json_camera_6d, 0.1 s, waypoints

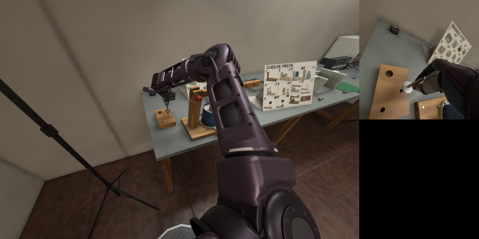R -70 -89 689, 0 74 67, 26 -65 71, 0, tips 13 33 105, 13 48 105, 6 38 53, -9 35 47, -18 35 43. Base. Head -38 42. Camera 522, 0 -74 -67
{"arm": {"position": [-0.070, -0.089, 0.689], "rotation": [-0.965, -0.175, 0.193, 0.260, -0.649, 0.714], "gripper": 0.000, "thumb": [0.013, 0.033, 0.105], "index": [0.013, 0.048, 0.105], "middle": [0.006, 0.038, 0.053], "ring": [-0.009, 0.035, 0.047], "little": [-0.018, 0.035, 0.043]}, "base": [0.000, 0.000, 0.000], "head": [-0.665, 0.734]}

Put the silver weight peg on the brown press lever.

{"arm": {"position": [-0.069, -0.103, 0.675], "rotation": [-0.965, -0.175, 0.193, 0.260, -0.650, 0.714], "gripper": 0.000, "thumb": [0.015, 0.044, 0.100], "index": [0.015, 0.039, 0.102], "middle": [0.006, 0.038, 0.053], "ring": [-0.008, 0.035, 0.048], "little": [-0.018, 0.034, 0.043]}, "base": [0.000, 0.001, 0.001], "head": [-0.647, 0.734]}
